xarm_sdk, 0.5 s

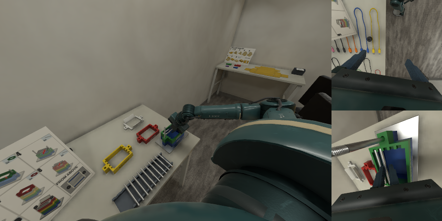R 458 -358 76, 44 9 -89, -87 -18 -45, 13. L 131 459 227, 0 0 -100, -100 0 0, 110. Base. Head -36 37. Camera 98 -51 582, 64 -47 -60, -59 -81 0
right.set_servo_cartesian([457.6, -358.2, 76.4, -153.2, 0.0, -78.3])
right.set_gripper_position(103)
left.set_servo_cartesian([130.7, 458.9, 227.3, -179.8, 0.0, -90.2])
left.set_gripper_position(850)
base.move(0.0, 0.0, 0.0)
head.move(-36.0, 37.3)

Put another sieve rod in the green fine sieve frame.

right.set_servo_cartesian([432.8, -352.7, 110.3, -154.6, 0.1, -72.0])
right.set_gripper_position(105)
left.set_servo_cartesian([131.4, 458.9, 227.2, -179.9, 0.0, -90.3])
base.move(0.1, 0.0, 0.0)
